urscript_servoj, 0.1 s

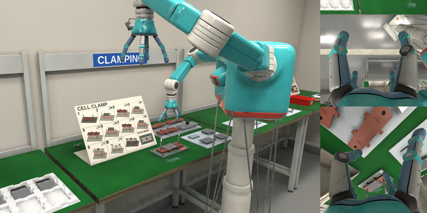R joints 57 74 -91 114 71 -57 -77, 351 -358 117, 0 0 -100, -70 71 0, 70, tips 0 -42 123, 93 0 111, 0 42 123, -93 0 111. L joints 89 73 -51 96 -72 115 -42, 427 335 538, 0 0 -100, 0 -100 0, 126, tips 0 73 123, 73 0 123, 0 -73 123, -73 0 123. Torso joints 599. Base. Camera 313 1237 614, 6 -97 -25, -100 -7 2
servoj([0.9915, 1.2850, -1.5808, 1.9833, 1.2309, -1.0018, -1.3423]) # right
rq_move(112) # right
set_thumb([0.000, -0.042, 0.123]) # right
set_index([0.093, 0.000, 0.111]) # right
set_middle([0.000, 0.042, 0.123]) # right
set_ring([-0.093, 0.000, 0.111]) # right
servoj([1.5447, 1.2768, -0.8936, 1.6709, -1.2615, 2.0125, -0.7302]) # left
rq_move(0) # left
set_thumb([0.000, 0.073, 0.123]) # left
set_index([0.073, 0.000, 0.123]) # left
set_middle([0.000, -0.073, 0.123]) # left
set_ring([-0.073, 0.000, 0.123]) # left
set_torso([0.599])
set_base([0.000, 0.000, 0.0000])

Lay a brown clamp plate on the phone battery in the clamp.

servoj([0.9849, 1.3143, -1.6041, 1.8883, 1.2848, -0.9348, -1.3322]) # right
set_index([0.096, 0.000, 0.108]) # right
set_ring([-0.096, 0.000, 0.108]) # right
servoj([1.5480, 1.2754, -0.8936, 1.6664, -1.2615, 2.0159, -0.7317]) # left
set_torso([0.598])
